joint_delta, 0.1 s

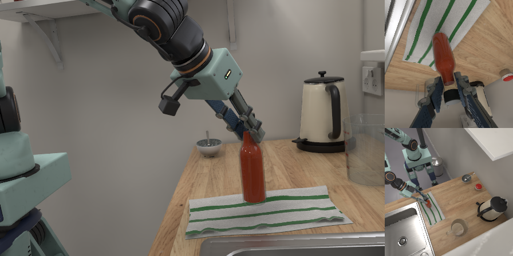R joints 56 31 44 102 26 43 -86, 589 -48 1086, 41 50 -76, -76 65 1, 27. Torso joints 389. Camera 571 -672 1225, -14 97 -20, 99 12 -11

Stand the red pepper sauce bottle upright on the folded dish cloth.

R500504499506499491495473
